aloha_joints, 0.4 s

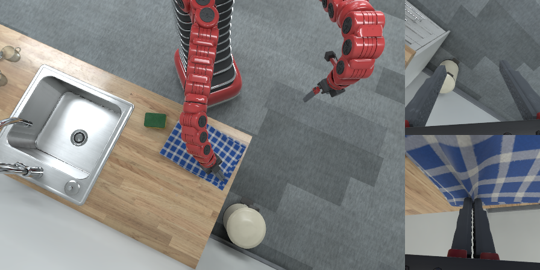R joints -16 27 21 -2 41 -18 -66, 814 -256 20, 57 23 -79, -37 93 0, 2. L joints 48 36 -30 5 18 -40 20, 655 169 240, 0 0 -100, 0 100 0, 80. Torso joints 757. Camera 803 -337 1138, -17 6 -98, 35 94 0
[0.844, 0.629, -0.528, 0.090, 0.314, -0.689, 0.343, 1.00, -0.277, 0.476, 0.373, -0.042, 0.724, -0.313, -1.159, 0.03, 0.757]

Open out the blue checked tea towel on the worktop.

[0.844, 0.629, -0.527, 0.090, 0.314, -0.689, 0.343, 1.00, -0.279, 0.476, 0.374, -0.043, 0.724, -0.312, -1.159, 0.00, 0.757]
